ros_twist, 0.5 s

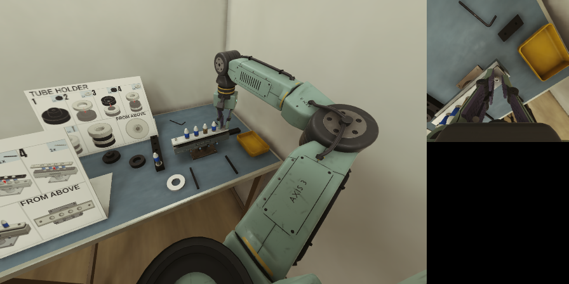R 720 -212 121, 0 0 -100, -57 -82 0, 15. Base. Head -16 43. Camera 236 -23 494, 70 -20 -68, -28 -96 0

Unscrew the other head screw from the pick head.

twist: {linear: {x: -0.001, y: 0.004, z: 0.000}, angular: {x: 0.00, y: 0.00, z: -2.19}}
gripper: {position: 0.015}
cmd_vel: {linear: {x: 0.000, y: 0.000}, angular: {z: 0.000}}
head: {pan: 0.00, tilt: 0.00}
